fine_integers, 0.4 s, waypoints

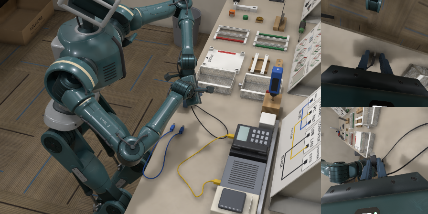R 429 110 158, 12 80 -59, 42 -58 -70, 15. L 357 206 16, 0 0 -100, -7 100 0, 30. Base. Camera 753 -1365 1293, -24 74 -63, 95 31 0
42928,11031,15807,-21924,-4143,-3727,1491,35669,20630,1557,1044,-31371,38,2994,0,0,0

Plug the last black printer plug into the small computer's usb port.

42887,11051,15818,-21948,-4108,-3734,2,35670,20634,1588,1258,-31392,61,0,-41,-9,-2
